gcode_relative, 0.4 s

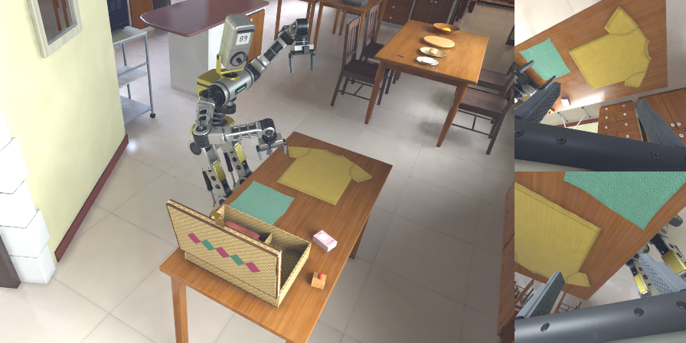R 445 -235 208, 2 40 -92, -75 -60 -28, 110. L 404 97 523, 25 -18 -95, 57 82 0, 110. Base. Camera 1081 -1698 1287, -35 72 -60, 87 49 8

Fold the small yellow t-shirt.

T1 G91 G1 X14.9 Y45.5 Z-47.9 A-8.9 B7.6 C-15.9 S110.0
